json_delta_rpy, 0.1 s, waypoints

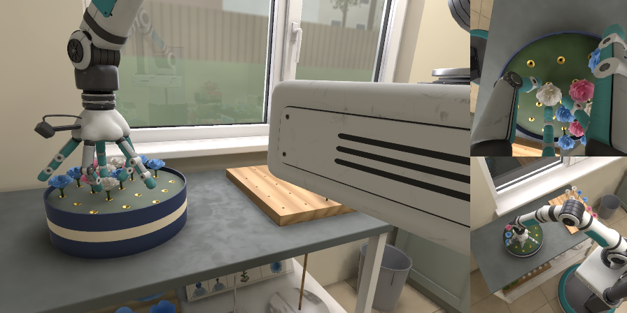R 599 250 132, 1 1 -100, 75 -66 1, 49, tips 0 -32 146, 110 -36 132, 19 26 147, -19 27 146, -109 -35 133. Base. Camera 8 370 347, 76 -59 -28, -61 -79 3

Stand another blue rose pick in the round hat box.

{"arm": {"rotation": {"roll": -0.3, "pitch": 0.9, "yaw": 0.0}, "thumb": {"thumb_x": 0.0, "thumb_y": -0.1, "thumb_z": 0.0}, "index": {"index_x": 2.1, "index_y": -0.9, "index_z": -1.6}, "middle": {"middle_x": 0.0, "middle_y": 0.2, "middle_z": -0.1}, "ring": {"ring_x": -0.1, "ring_y": 0.2, "ring_z": 0.9}, "little": {"little_x": -2.5, "little_y": -0.9, "little_z": -2.6}}, "base": {"forward": -0.3, "left": 0.0, "turn_left": 0.0}}
